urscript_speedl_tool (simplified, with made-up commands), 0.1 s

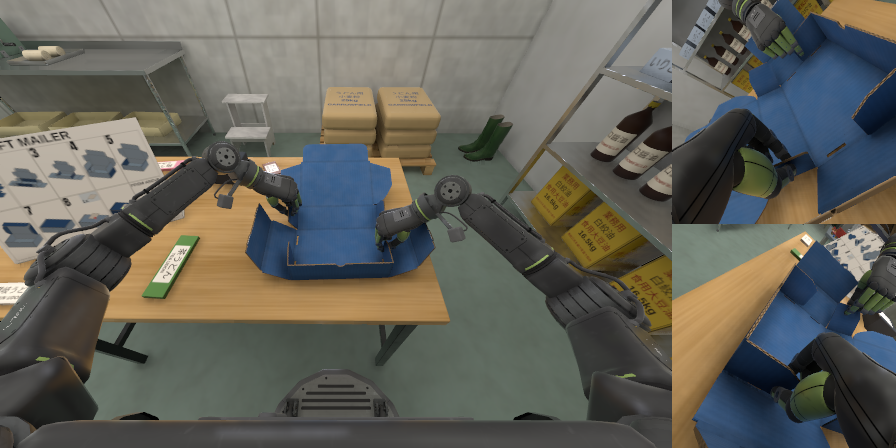R 132 503 352, -9 100 -2, -100 -9 -2, 0, tips 17 41 122, 17 52 123, 6 46 62, -11 43 56, -22 41 51. L -130 460 446, 8 99 15, -100 8 -2, 0, tips 15 -40 123, 17 -52 124, 6 -43 72, -10 -40 64, -21 -39 58. Base. Head 0 49. Camera 537, 0 75 66, 100 0 0

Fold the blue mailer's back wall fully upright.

right: speedl(in_tool([0.000, 0.000, 0.000, 0.00, 0.00, 0.00]), a=5)
right: rq_move(255)
right: set_thumb([0.000, 0.000, 0.000])
right: set_index([0.000, 0.000, 0.000])
right: set_middle([0.000, 0.000, 0.000])
right: set_ring([0.000, 0.000, 0.000])
right: set_little([0.000, 0.000, 0.000])
left: speedl(in_tool([0.001, -0.004, 0.007, 0.00, -0.04, 0.00]), a=5)
left: rq_move(255)
left: set_thumb([-0.003, -0.005, -0.010])
left: set_index([0.001, 0.009, -0.010])
left: set_middle([0.001, -0.001, -0.013])
left: set_ring([0.000, 0.000, -0.012])
left: set_little([0.001, -0.002, -0.015])
set_base([0.000, 0.000, 0.00])
set_head([0.00, 0.00])
